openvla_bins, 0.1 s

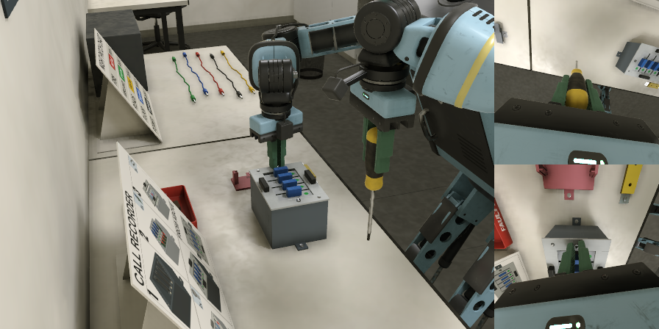R 68 -5 1223, 4 88 48, 87 -27 41, 9. L 197 -9 817, 4 88 48, -26 -45 85, 29. Base. Camera 702, -4 -88 -48

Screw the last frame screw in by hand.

128 128 128 128 128 128 17 128 128 128 128 128 128 0 128 128 128
